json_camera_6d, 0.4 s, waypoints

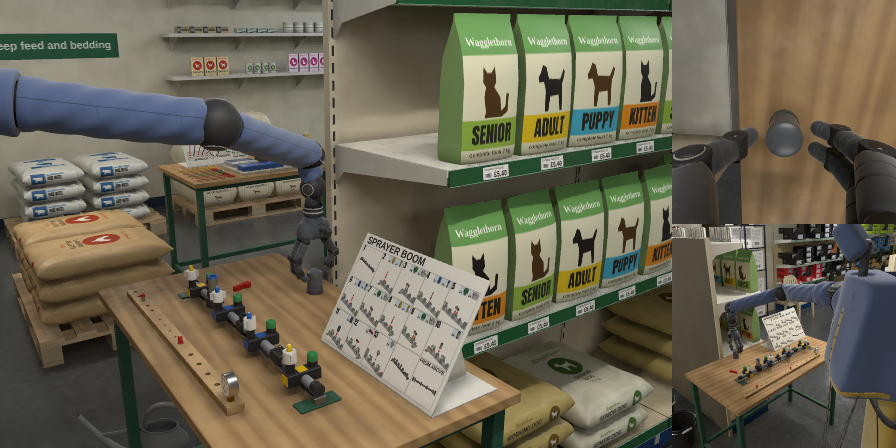R -65 145 1898, 1 96 27, -84 16 -52, 67, tips 0 -45 176, 15 44 178, -15 44 178. Base. Camera 1584, -1 -96 -28
{"arm": {"position": [-0.065, 0.145, 1.898], "rotation": [0.539, 0.226, -0.812, -0.842, 0.158, -0.516], "gripper": 0.067, "thumb": [0.000, -0.045, 0.176], "index": [0.015, 0.044, 0.178], "middle": [-0.015, 0.044, 0.178]}, "base": [0.000, 0.000, 0.000]}

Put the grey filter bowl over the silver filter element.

{"arm": {"position": [-0.065, 0.147, 1.898], "rotation": [0.539, 0.226, -0.811, -0.842, 0.159, -0.515], "gripper": 0.062, "thumb": [0.000, -0.041, 0.176], "index": [0.015, 0.040, 0.178], "middle": [-0.015, 0.040, 0.178]}, "base": [0.000, 0.000, -0.001]}
